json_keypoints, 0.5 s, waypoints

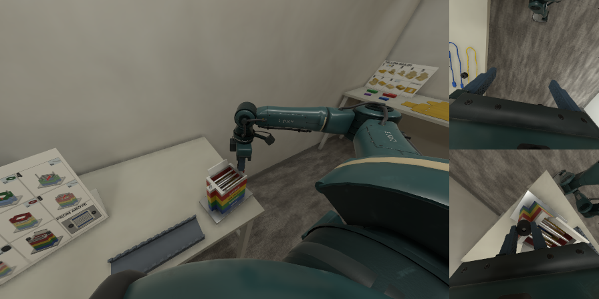R 409 -314 164, 0 0 -100, -83 55 0, 27. L 131 459 227, 0 0 -100, -100 0 0, 110. Base. Head -32 40. Camera 101 -45 577, 65 -41 -64, -53 -85 0
{"right": {"points": [408.8, -313.9, 283.5, 428.6, -326.8, 163.5, 389.3, -300.8, 163.5]}, "left": {"points": [131.2, 458.9, 347.2, 66.4, 459.3, 227.1, 196.4, 458.7, 227.3]}, "base": [0.0, 0.0, 0.000], "head": [-0.563, 0.698]}

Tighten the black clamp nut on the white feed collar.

{"right": {"points": [408.8, -313.9, 283.5, 432.8, -329.6, 163.5, 385.2, -298.0, 163.5]}, "left": {"points": [131.2, 458.9, 347.2, 66.4, 459.2, 227.1, 196.4, 458.7, 227.4]}, "base": [0.0, 0.1, 0.000]}
